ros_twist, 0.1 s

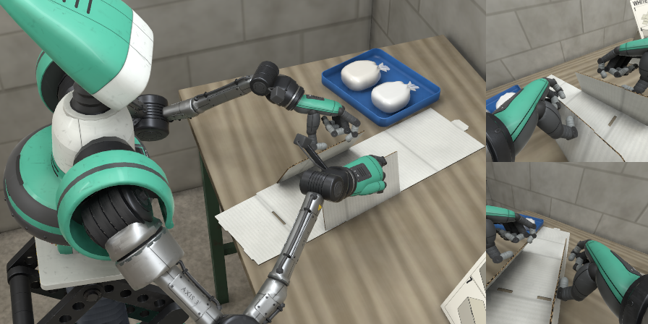R 554 -63 93, 17 48 -86, 96 13 26, 24, tips 17 19 106, 17 74 108, 6 44 74, -10 40 66, -22 39 60. L 553 59 88, 16 -48 -86, -96 14 -25, 25, tips 16 -18 107, 17 -74 107, 6 -42 73, -10 -40 62, -21 -39 56. Base. Camera 42 -1211 1253, 17 73 -66, 96 -27 -5

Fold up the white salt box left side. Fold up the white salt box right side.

right_twist: {linear: {x: 0.000, y: 0.000, z: 0.000}, angular: {x: 0.00, y: 0.00, z: 0.00}}
right_gripper: {position: 0.025}
right_thumb: {thumb_x: 0.000, thumb_y: 0.000, thumb_z: 0.000}
right_index: {index_x: 0.000, index_y: 0.000, index_z: 0.000}
right_middle: {middle_x: 0.000, middle_y: 0.000, middle_z: 0.000}
right_ring: {ring_x: 0.000, ring_y: 0.000, ring_z: 0.000}
right_little: {little_x: 0.000, little_y: 0.000, little_z: 0.000}
left_twist: {linear: {x: 0.000, y: 0.000, z: 0.000}, angular: {x: 0.00, y: 0.00, z: 0.00}}
left_gripper: {position: 0.027}
left_thumb: {thumb_x: 0.000, thumb_y: 0.000, thumb_z: 0.000}
left_index: {index_x: 0.000, index_y: 0.000, index_z: 0.000}
left_middle: {middle_x: 0.000, middle_y: 0.000, middle_z: 0.000}
left_ring: {ring_x: 0.000, ring_y: 0.000, ring_z: 0.000}
left_little: {little_x: 0.000, little_y: 0.000, little_z: 0.000}
cmd_vel: {linear: {x: 0.000, y: 0.000}, angular: {z: 0.00}}
